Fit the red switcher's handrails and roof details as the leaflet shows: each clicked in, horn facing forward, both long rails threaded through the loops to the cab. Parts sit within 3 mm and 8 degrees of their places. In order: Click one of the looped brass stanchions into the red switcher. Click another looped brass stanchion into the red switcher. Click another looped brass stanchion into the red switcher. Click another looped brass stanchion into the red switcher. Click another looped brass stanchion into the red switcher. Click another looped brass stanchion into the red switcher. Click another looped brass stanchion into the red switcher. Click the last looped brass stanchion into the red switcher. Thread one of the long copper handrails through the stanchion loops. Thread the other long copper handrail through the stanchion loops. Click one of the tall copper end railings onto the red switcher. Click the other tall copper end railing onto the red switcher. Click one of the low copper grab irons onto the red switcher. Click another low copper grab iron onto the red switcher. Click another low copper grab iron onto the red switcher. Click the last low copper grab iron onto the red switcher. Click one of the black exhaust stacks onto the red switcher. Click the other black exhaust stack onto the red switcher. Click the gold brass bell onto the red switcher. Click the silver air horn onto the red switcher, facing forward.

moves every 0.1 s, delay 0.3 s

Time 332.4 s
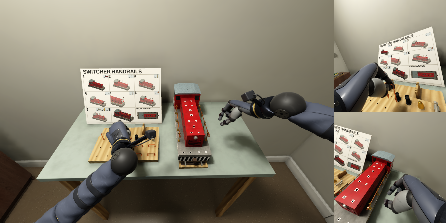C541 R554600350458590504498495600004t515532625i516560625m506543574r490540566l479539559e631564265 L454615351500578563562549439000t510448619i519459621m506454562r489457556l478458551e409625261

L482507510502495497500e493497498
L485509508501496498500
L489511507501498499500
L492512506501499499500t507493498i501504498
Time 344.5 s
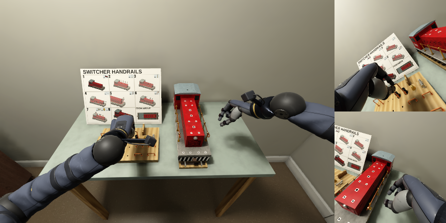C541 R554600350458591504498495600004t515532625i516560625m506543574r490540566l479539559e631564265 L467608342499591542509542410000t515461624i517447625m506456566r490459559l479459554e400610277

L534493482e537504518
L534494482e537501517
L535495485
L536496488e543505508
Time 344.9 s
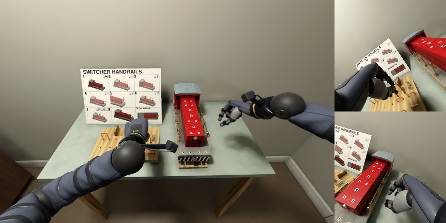C541 R554600350458591504498495600004t515532625i516560625m506543574r490540566l479539559e631564265 L482604335500591541510541409000t515461624i517447625m506456566r490459559l479459554e416613285

L536498490e549514495
L536499491e551518486
L536499493e545512488
L535499495e538503495
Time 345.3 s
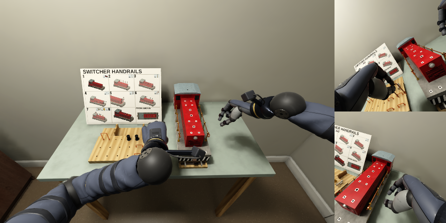C541 R554600350458591504498495600004t515532625i516560625m506543574r490540566l479539559e631564265 L497603329500591541510541409000t515461624i517447625m506456566r490459559l479459554e434616287

L533501499e530496501
L532501501e524492505
L531501502e521489507
L529500502e519488508
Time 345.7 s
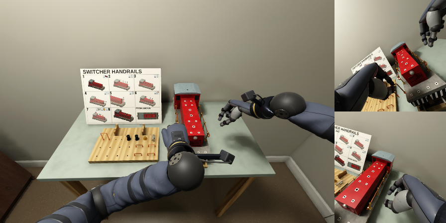C541 R554600350458591504498495600004t515532625i516560625m506543574r490540566l479539559e630564265 L514603327499591541510541409000t515461624i517447625m506456566r490459559l479459554e451618285

L526500502e517488509
L523500501e514487509
L520503502e510488509
L517505502e507488508
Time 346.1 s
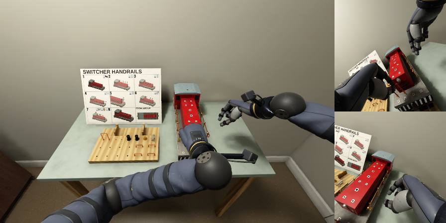C541 R554600350458591504498495600004t515532625i516560625m506543574r490540566l479539559e630564265 L525603328499591541510541409000t515461624i517447625m506456566r490459559l479459554e460613288

L512506502e504491507
L509507501t501494499e502494504
Le501498502
L501501500
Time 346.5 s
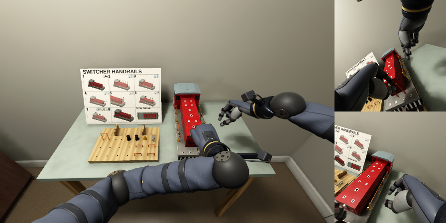C541 R554600350458590504498495600004t515532625i516560625m506543574r490540566l479539559e630564265 L533605329499591541510541409000t515461624i517447625m506456566r490459559l479459554e464608291

hold
hold
hold
L499501500499499499500e498498502
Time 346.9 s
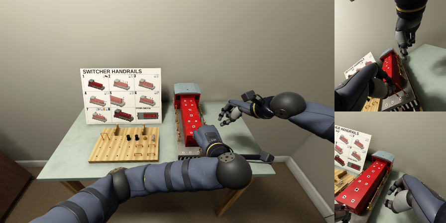C541 R554600350458590504498495600004t515532625i516560625m506543574r490540566l479539559e631564265 L534606329500591541510541409000t515461625i517447625m506456566r490459559l479459554e464608292

L498502501e496496504
L498502501e495496505
L498502500e496496505
L499502500e496495505
L500502500e497495505
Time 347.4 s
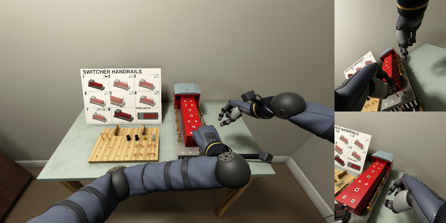C541 R554600350458590504498495600004t515532625i516560625m506543574r490540566l479539559e631564265 L533607329500592540511540409000t515461625i517447625m506456566r490459559l479459554e463607293

Le498497503
hold
hold
hold
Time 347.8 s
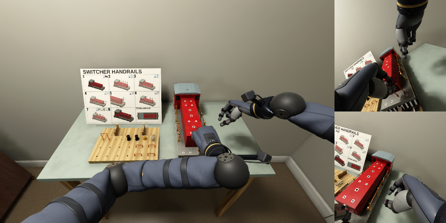C541 R554600350458590504498495600004t515532625i516560625m506543574r490540566l479539559e631564265 L533608329500592540511540409000t515461625i517447625m506456566r490459559l479459554e462605295

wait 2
Le499496504
L500501499
L500501500e498496503
L500502500e498496503
L500502500e498496504
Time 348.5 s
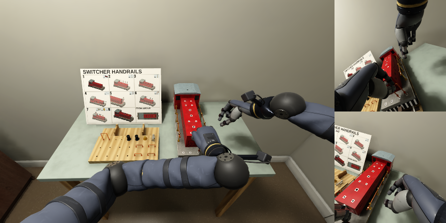C541 R554600350458590504498495600004t515532625i516560625m506543574r490540566l479539559e631564265 L533608329500592540511540409000t515461625i517447625m506456566r490459559l479459554e461604296

L500503500e498496504
L500503500e498495504
L500503500e498495504
L500503500e498495504
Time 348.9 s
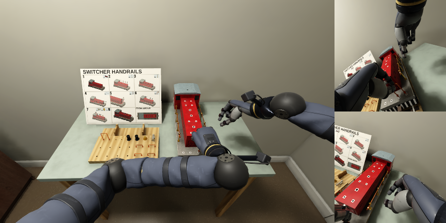C541 R554600350458591504498495600004t515532625i516560625m506543574r490540566l479539559e631564265 L533609329500592540511540409000t515461625i517447625m506456566r490459559l479459554e461602298

L500502500e498494504
L500502500e498494505
Le498494505
L499501500
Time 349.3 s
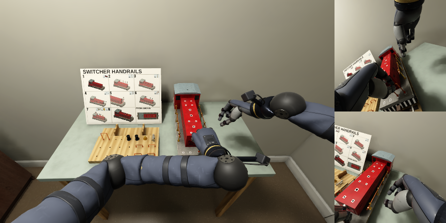C541 R554600350458590504498495600004t515532625i516560625m506543574r490540566l479539559e631564265 L533610329500592540511540409000t515461625i517447625m506456566r490459559l479459554e460600299

Le498496502
hold
hold
hold
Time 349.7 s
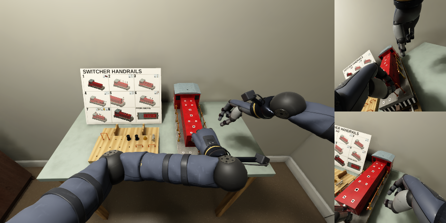C541 R554600350458590504498495600004t515532625i516560625m506543574r490540566l479539559e630564265 L533611329500592540511540409000t515461625i517447625m506456566r490459559l479459554e459598301

hold
Lt501497499i500502499
Lt500501500i500501500
Lt500502500i500499500
Lt500503500i500498500
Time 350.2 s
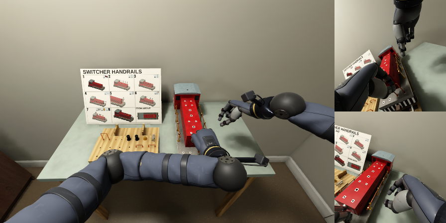C541 R554600350458590504498495600004t515532625i516560625m506543574r490540566l479539559e631564265 L533611329500592540511540409000t515461625i517447625m506456566r490459559l479459554e459598301

Lt500504500i500496500
Lt500504500i499494500m500500502r500500502l500501501
Lm500499503l500500502
Lm500499504l500500503
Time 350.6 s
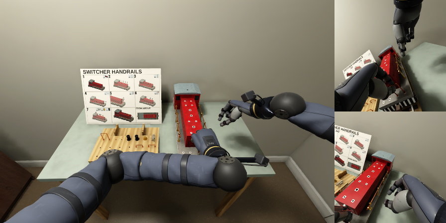C541 R554600350458590504498495600004t515532625i516560625m506543574r490540566l479539559e631564265 L533611329500592540511540409000t515463625i516445625m506456566r490459559l479459554e459598301

Lm500499503r500500502l500500503
hold
Lm500500502r500500502l500500502
Lr500500502l500500501
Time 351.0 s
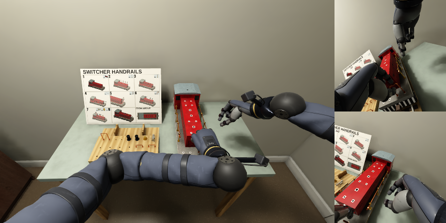C541 R554600350458590504498495600004t515532625i516560625m506543574r490540566l479539559e631564265 L533611329500592540511540409004t515467625i516440625m507455570r490459561l478459556e459598301

L501499499m500500502e502505497
L501496499r500500502l500501501e505515490
L500494499m500501501r500501502l501501501e506517487
L500494499m500501501e504512490
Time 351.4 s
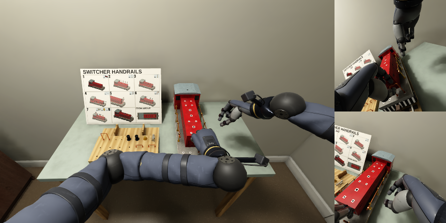C541 R554600350458591504498495600004t515532625i516560625m506543574r490540566l479539559e631564265 L533611329500592540511540409004t515467625i516439625m507455572r490459564l478460558e459598300

L500496499e503506494
hold
hold
hold
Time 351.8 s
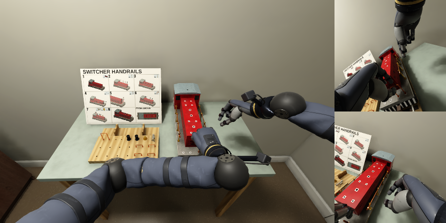C541 R554600350458590504498495600004t515532625i516560625m506543574r490540566l479539559e631564265 L533609329500592540511540409004t515467625i516439625m507456574r490460566l479461559e461604296

Lt500494500i501505500
hold
Lt500494500i501505500
Lt500495500i500505500
Lt500496500i500505500
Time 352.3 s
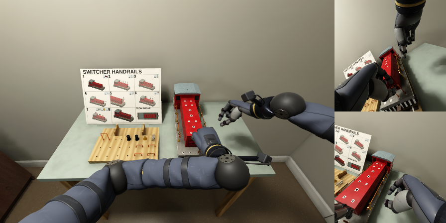C541 R554600350458590504498495600004t515532625i516560625m506543574r490540566l479539559e631564265 L533608329500592540511540409000t515464625i516442626m507456574r490460566l479461559e461604296

Lt500496499i500504499
Lt500491497i501508497m500500498r500500497l500500498
L500501500t500490497i501508497m500500497
L500502500m500500497r500500497l500500497e498497503
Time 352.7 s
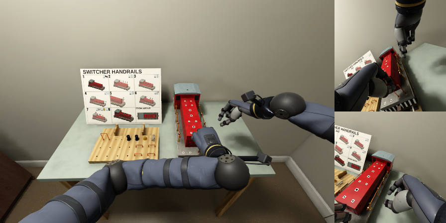C541 R554600350458590504498495600004t515532625i516560625m506543574r490540566l479539559e631564265 L533608329500592540511540409000t515459625i516446626m507456574r490460566l479461559e461604296

L500503500m500500497r500500497e497495505
L500503500t501492497m500500497l500500498e497495505
L500503499m500500497r500500497l500499498e498496504
L499503499m500500497l500499498e498496503
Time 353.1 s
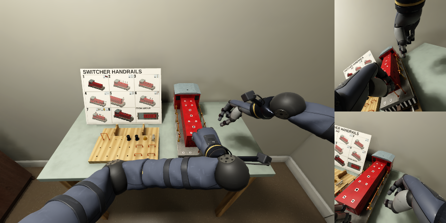C541 R554600350458590504498495600004t515532625i516560625m506543574r490540566l479539559e631564265 L534609329500592540511540409000t515457625i516447626m507456571r491460563l479461556e461603297

L499503500m500500497r499499498l500499498e498496503
Lr499499498l500499498e498497502
Lm500499498
Lr500499499
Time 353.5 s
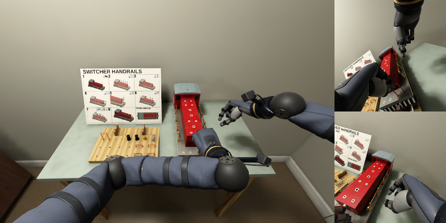C541 R554600350458590504498495600004t515532625i516560625m506543574r490540566l479539559e631564265 L533610329500591540511540409000t515456624i517448625m507456567r491460559l479460554e460600299

hold
Lr500499499
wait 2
L500501501t501494498e501505497
L500500501e502508494
L499498500t501495498i501506498m500501501r500500501e502508494
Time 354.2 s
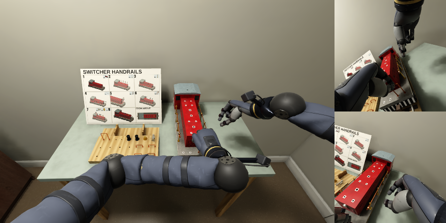C541 R554600350458590504498495600004t515532625i516560625m506543574r490540566l479539559e631564265 L534610329501591540511540409000t515456624i517448625m507455564r490458557l478459552e460600299

L499498500e502507495
Lt501498499i500502499m500501503r500500502l501500502e501504497
L500499500t501505500i500496500m500500506r500501504l501502503
Lt501510500i499492500m500501507l501502506
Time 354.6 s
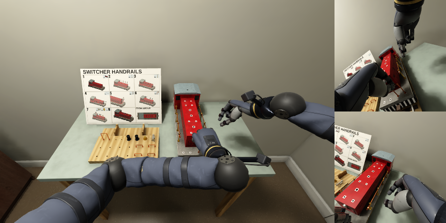C541 R554600350458590504498495600004t515532625i516560625m506543574r490540566l479539559e630564265 L533609329500592540511540409000t514456624i517448625m507456565r490458558l478459552e461603297

Li499492500m500500506
Lm500500503r500500502l500500504
Lm499500502r500500502l500500502
Lr500500502
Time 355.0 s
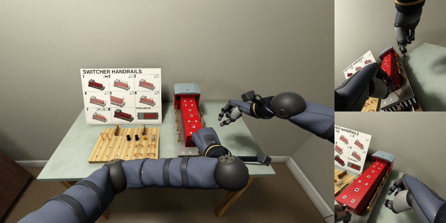C541 R554600350458590504498495600004t515532625i516560625m506543574r490540566l479539559e631564265 L533609329500592540511540409000t515464624i516442625m507457573r490459562l479461558e461603297

Lr500500502
L500502500
L500504500r500500502e498497503
L500505501r500501501e497494505
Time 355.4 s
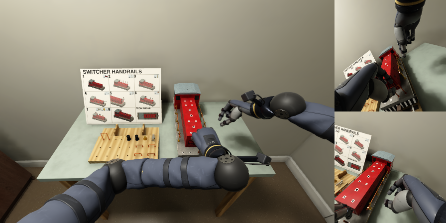C541 R554600350458590504498495600004t515532625i516560625m506543574r490540566l479539559e631564265 L533609329500592540511540409003t516466624i516440625m506457575r490459564l479461560e461603296

L500504501e497495505
L500503501e498497503
hold
hold
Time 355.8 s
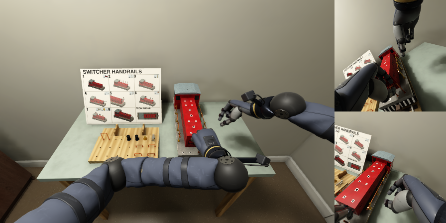C541 R554600350458590504498495600004t515532625i516560625m506543574r490540566l479539559e631564265 L534611329500592540511540409003t516466624i516440625m506457575r490460566l479461560e460602298

Lt499498500i500503500
Lt499497500i500504500
hold
Lt500497500i500504500
Lt500497500i500504500
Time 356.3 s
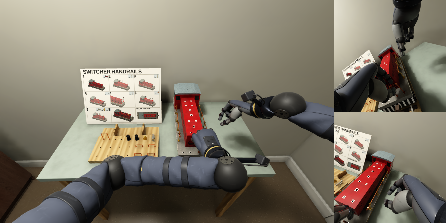C541 R554600350458590504498495600004t515532625i516560625m506543574r490540566l479539559e631564265 L534611329500592540511540409001t515466624i516441625m506457575r490460566l479461560e460601298

Li500504500
Lt500497501i500504500
Lt500500501i500501500
Lt501497499i501505498m500500499r500500499l500500499
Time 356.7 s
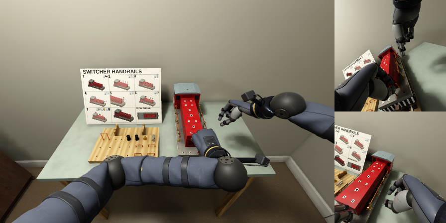C541 R554600350458590504498495600004t515532625i516560625m506543574r490540566l479539559e631564265 L534611329500592540511540409000t515462624i516446626m506457574r490460566l479461560e460601298

Lt501495497i501506497m501500497r500500497l500500497
Lt501490497i501505498
Lt501490498i501505499m500500497r500500497l500500497
Lm500500497r500500497l500500498
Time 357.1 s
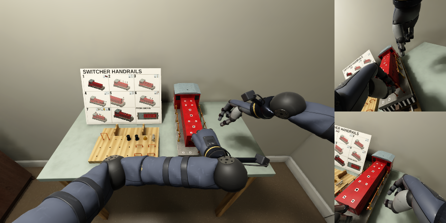C541 R554600350458590504498495600004t515532625i516560625m506543574r490540566l479539559e631564265 L534611329500592540511540409000t515463625i517450625m506457573r490460565l479461558e460601298

Lm500500497l500499498
hold
L500499500m500500497r500499498l500499498
L500498500e499494504
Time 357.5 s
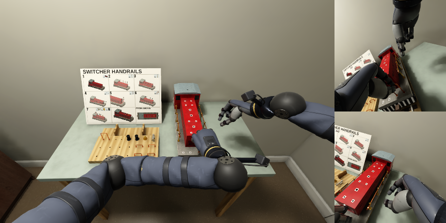C541 R554600350458590504498495600004t515532625i516560625m506543574r490540566l479539559e631564265 L534611329500592540511540409000t515461625i517448626m506457570r490460561l479461556e460601298

L500497500e499492505
L499497500e499494504
hold
hold
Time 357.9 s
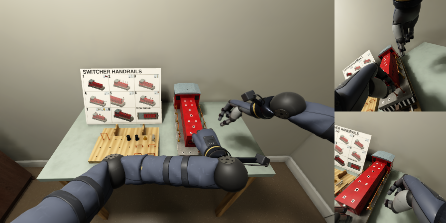C541 R554600350458590504498495600004t515532625i516560625m506543574r490540566l479539559e631564265 L534610329500592540511540409000t515461625i517448626m506457566r490459559l478460553e460599299

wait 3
L500498500
L500497500e502505496
L500496500e502508495
Le502506496
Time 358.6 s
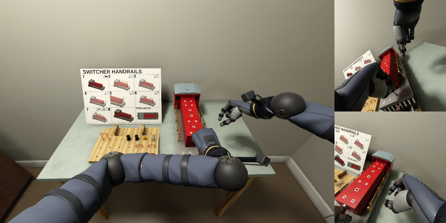C541 R554600350458590504498495600004t515532625i516560625m506543574r490540566l479539559e631564265 L533610329500592540511540409000t515461625i517448626m506457566r490459559l478460553e460599300

L500500500
L500502500e498497502
L500503500e497494505
L500503501e498494505
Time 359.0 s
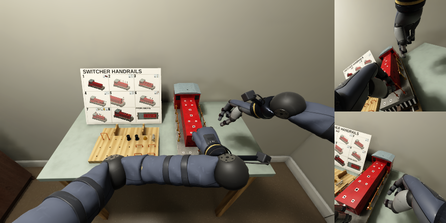C541 R554600350458590504498495600004t515532625i516560625m506543574r490540566l479539559e631564265 L533609329500592540511540409000t515461625i517448626m506457566r490459559l478460553e460601298

L500504500e498495504
L500503500t501494498i500505498m500499500r500499500e498494504
Lt500498499i500502499m500499500
Lt500501500i500499500m500501500r500501500
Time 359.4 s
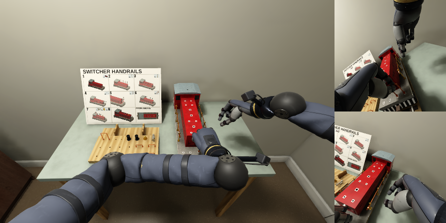C541 R554600350458590504498495600004t515532625i516560625m506543574r490540566l479539559e631564265 L534610329500592540511540409000t515461625i517448626m506457566r490459559l478460553e460599300

Lt500502500i500498500m500501500r500501500
Lt500503500i500497500
Lt500504500i500496500
Lt500506500i499493500m500500502r500500502l500501502
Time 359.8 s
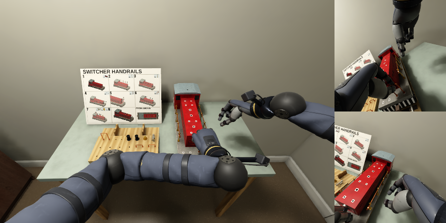C541 R554600350458590504498495600004t515532625i516560625m506543574r490540566l479539559e631564265 L534611330500592540511540409000t515462625i517446626m506457566r490460559l478460553e459598301

Lt500503500m500499504r500500504l501502503
Lm500499504r500500504l501502503
Lm500499504r500500504l501501502
Ll500500502
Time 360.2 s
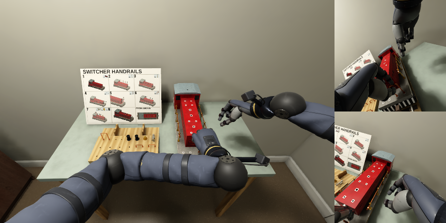C541 R554600350458590504498495600004t515532625i516560625m506543574r490540566l479539559e631564265 L534611330500592540511540409004t515467625i516441625m506457568r490460561l479461555e459598301

Lm500500502r500500502
Lm500500502
L500498500496501500500l500500501e499493504
L500496500493501500500m500501501r500500501e499488507
